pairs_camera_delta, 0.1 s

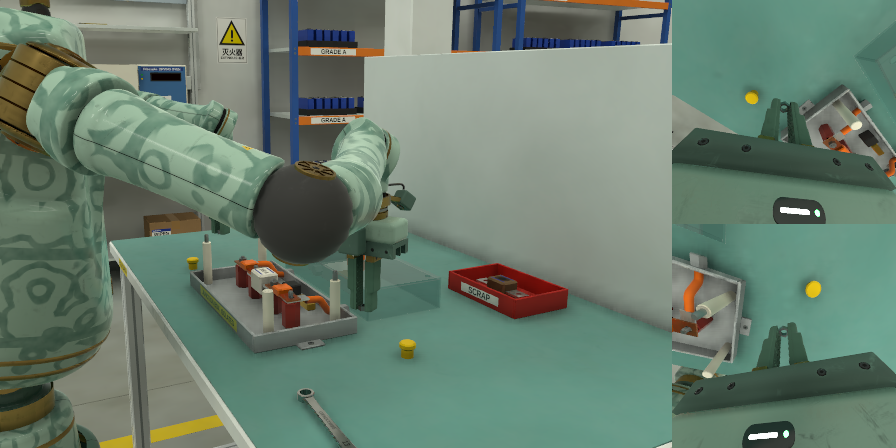R 39 108 912, 0 98 22, 85 12 -51, 12. L -234 7 1320, 0 97 22, 86 11 -50, 12. Base. Camera 392, 0 -97 -22

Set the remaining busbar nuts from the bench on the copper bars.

R: position x=-16 y=-41 z=+5 rotation rx=-0.1 ry=-9.4 rz=-1.6 grip=-12 | L: position x=+15 y=-29 z=-38 rotation rx=-0.1 ry=-10.8 rz=-2.0 grip=-12 | base forward=+0 left=+0 turn_left=+0.0
